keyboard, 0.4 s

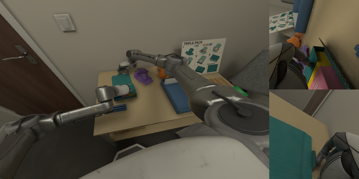R -106 582 672, -7 100 1, -99 -7 9, 24, tips 15 24 121, 16 81 124, 7 47 80, -11 43 72. L -80 542 421, -14 78 61, -96 3 -27, 71, tips 9 8 133, 16 -111 134, 7 -47 80, -11 -43 71. Base. Camera 590, 0 78 63, 100 0 0

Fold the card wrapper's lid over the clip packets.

R> d3 s7 q2 l3 thumb -1 -1 1 index 0 -1 0 L> x15 index 0 4 2
